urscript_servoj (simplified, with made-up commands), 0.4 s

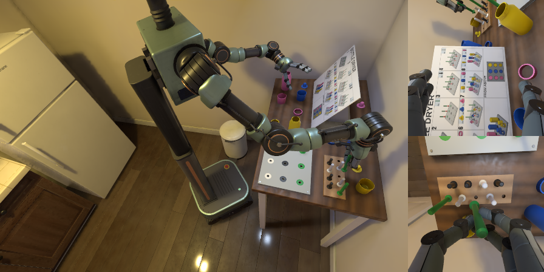R joints 27 34 59 30 -90 -66, 517 -529 157, 0 -1 -100, 66 75 0, 0, tips 0 -8 144, 12 12 147, -12 -1 143. L joints 40 -7 37 62 -71 -79, 640 -38 215, 16 -89 -44, -35 36 -86, 126, tips 0 75 145, 12 -74 147, -12 -74 147. Torso joints 941. Base. Camera -36 -754 994, 7 63 -77, 90 -37 -23
right: servoj([0.4670, 0.6019, 1.0270, 0.5253, -1.5692, -1.1502])
right: rq_move(255)
right: set_thumb([0.000, -0.008, 0.144])
right: set_index([0.012, 0.012, 0.147])
right: set_middle([-0.012, -0.001, 0.143])
left: servoj([0.7040, -0.1145, 0.6435, 1.0766, -1.2306, -1.3806])
left: rq_move(0)
left: set_thumb([0.000, 0.075, 0.145])
left: set_index([0.012, -0.074, 0.147])
left: set_middle([-0.012, -0.074, 0.147])
set_torso([0.941])
set_base([0.000, 0.000, 0.0000])

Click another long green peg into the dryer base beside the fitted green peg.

right: servoj([0.2710, 0.6401, 1.3480, 0.6131, -1.6599, -0.9865])
right: set_thumb([0.000, 0.009, 0.135])
right: set_index([0.012, -0.010, 0.138])
right: set_middle([-0.012, -0.007, 0.139])
set_base([0.000, 0.000, 0.0001])
